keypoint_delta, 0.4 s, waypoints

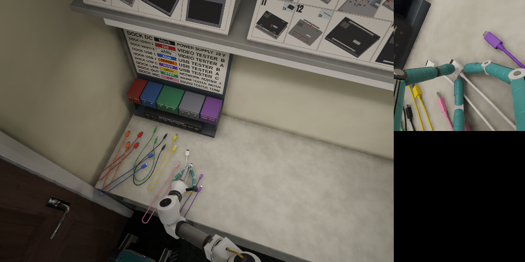R -30 1083 348, 26 61 75, -19 79 -58, 16, tips 0 -14 200, 13 7 199, -13 7 199. Base. Camera 1097, 1 88 47, 100 -1 0

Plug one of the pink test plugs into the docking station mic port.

R500505499495511491500488508t500510500i495497500m506497500 B500500500
